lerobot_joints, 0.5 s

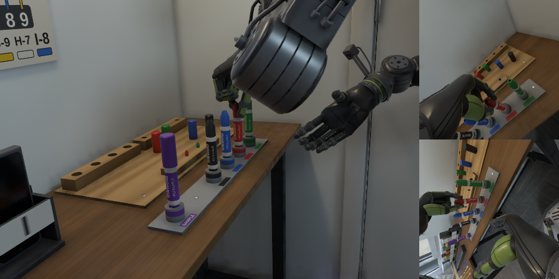R joints -22 11 -36 111 49 -37 76, 232 113 840, -6 100 8, 61 10 -79, 96, tips 15 -12 123, 21 106 124, 4 106 125, -13 107 122, -28 104 102. L joints 14 37 -45 126 3 -91 65, 385 178 849, -1 0 -100, -97 -23 0, 0, tips 7 -35 125, 26 -56 126, 7 -44 71, -9 -41 62, -21 -40 56. Torso joints 476. Camera -161 775 1045, 70 -65 -30, -70 -71 -6
{"right_j1.pos": -22.0, "right_j2.pos": 11.0, "right_j3.pos": -35.7, "right_j4.pos": 110.5, "right_j5.pos": 49.1, "right_j6.pos": -37.4, "right_j7.pos": 76.3, "right_grip.pos": 100, "right_thumb_x.pos": 15.0, "right_thumb_y.pos": -12.0, "right_thumb_z.pos": 123.1, "right_index_x.pos": 21.1, "right_index_y.pos": 105.7, "right_index_z.pos": 124.2, "right_middle_x.pos": 4.0, "right_middle_y.pos": 106.2, "right_middle_z.pos": 125.3, "right_ring_x.pos": -12.5, "right_ring_y.pos": 106.7, "right_ring_z.pos": 121.6, "right_little_x.pos": -28.1, "right_little_y.pos": 104.4, "right_little_z.pos": 102.2, "left_j1.pos": 13.6, "left_j2.pos": 37.4, "left_j3.pos": -44.7, "left_j4.pos": 126.5, "left_j5.pos": 2.7, "left_j6.pos": -91.2, "left_j7.pos": 65.5, "left_grip.pos": 0, "left_thumb_x.pos": 6.8, "left_thumb_y.pos": -34.7, "left_thumb_z.pos": 124.9, "left_index_x.pos": 26.2, "left_index_y.pos": -55.6, "left_index_z.pos": 125.9, "left_middle_x.pos": 6.7, "left_middle_y.pos": -43.9, "left_middle_z.pos": 70.6, "left_ring_x.pos": -9.3, "left_ring_y.pos": -40.9, "left_ring_z.pos": 62.4, "left_little_x.pos": -21.1, "left_little_y.pos": -40.4, "left_little_z.pos": 56.0, "t1.pos": 476.4}

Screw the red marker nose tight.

{"right_j1.pos": -22.0, "right_j2.pos": 11.0, "right_j3.pos": -35.7, "right_j4.pos": 110.5, "right_j5.pos": 49.0, "right_j6.pos": -37.4, "right_j7.pos": 76.4, "right_grip.pos": 100, "right_thumb_x.pos": 14.9, "right_thumb_y.pos": -11.9, "right_thumb_z.pos": 123.1, "right_index_x.pos": 21.1, "right_index_y.pos": 105.6, "right_index_z.pos": 124.3, "right_middle_x.pos": 3.9, "right_middle_y.pos": 106.2, "right_middle_z.pos": 125.3, "right_ring_x.pos": -12.6, "right_ring_y.pos": 106.7, "right_ring_z.pos": 121.6, "right_little_x.pos": -28.2, "right_little_y.pos": 104.3, "right_little_z.pos": 102.2, "left_j1.pos": 13.6, "left_j2.pos": 37.4, "left_j3.pos": -44.7, "left_j4.pos": 126.4, "left_j5.pos": 2.8, "left_j6.pos": -91.0, "left_j7.pos": 65.4, "left_grip.pos": 13, "left_thumb_x.pos": 14.7, "left_thumb_y.pos": -25.8, "left_thumb_z.pos": 124.8, "left_index_x.pos": 16.1, "left_index_y.pos": -63.4, "left_index_z.pos": 125.6, "left_middle_x.pos": 6.7, "left_middle_y.pos": -43.8, "left_middle_z.pos": 70.7, "left_ring_x.pos": -9.3, "left_ring_y.pos": -40.9, "left_ring_z.pos": 62.5, "left_little_x.pos": -20.7, "left_little_y.pos": -40.4, "left_little_z.pos": 55.2, "t1.pos": 476.3}
